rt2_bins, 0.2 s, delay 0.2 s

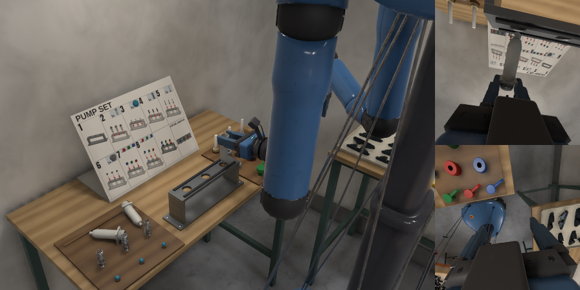R 300 -350 982, 0 0 -100, 0 -100 0, 94. L 425 -4 1007, 98 -1 -18, 1 100 0, 33. Base. Camera -261 859 1710, 53 -64 -55, -76 -65 2

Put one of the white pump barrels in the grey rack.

0 128 128 128 128 128 128 0 128 128 123 128 128 128 182 128 128 128
